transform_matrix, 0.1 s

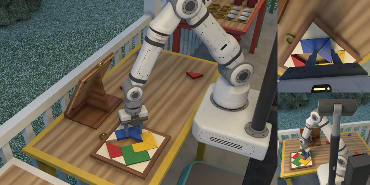R 390 288 40, 0 0 -100, -75 -67 0, 48. Base. Camera -35 1140 960, 34 -73 -60, -91 -42 -1
matrix: 0.666 -0.746 0.002 0.390 -0.746 -0.666 0.000 0.288 0.001 -0.002 -1.000 0.040; gripper: 0.048
base: 0.000 0.000 0.000

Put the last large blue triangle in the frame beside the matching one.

matrix: 0.665 -0.747 0.003 0.390 -0.747 -0.665 -0.001 0.288 0.002 -0.002 -1.000 0.040; gripper: 0.044
